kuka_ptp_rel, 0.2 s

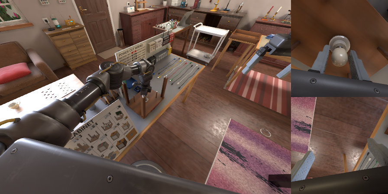R joints 142 33 -132 89 -84 42 132, 520 -362 1232, 0 0 -100, 0 100 0, 110. L joints 81 1 -104 40 -74 4 37, 639 124 833, 0 0 -100, 100 -6 0, 39. Torso joints 764. Base. Head 12 50. Camera 125 16 1455, 63 13 -77, 21 -98 0

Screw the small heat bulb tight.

R: PTP_REL {A1 0.12, A2 -0.05, A3 -0.05, A4 -0.11, A5 -0.11, A6 0.12, A7 -0.16}
L: PTP_REL {A1 0.68, A2 -0.09, A3 -2.20, A4 0.66, A5 0.93, A6 1.82, A7 25.37}
SET_torso({t1 -1.1})
